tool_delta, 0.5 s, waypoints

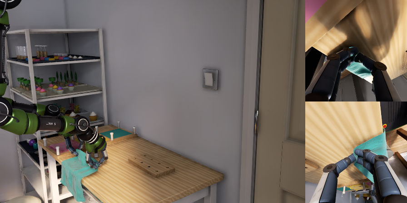R -267 561 1270, -9 95 31, -96 0 -27, 0, tips 0 -6 143, 12 5 145, -12 5 145. L -393 562 1435, 27 95 -18, 96 -28 0, 0, tips 0 4 145, 12 -4 147, -12 -3 147. Base. Camera 1383, -1 21 98, 100 3 0

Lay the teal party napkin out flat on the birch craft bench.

R496486503499500499500t500505498i500496498m500495498 L510512501502499499500t500489495i500511495m500509496 B500500500
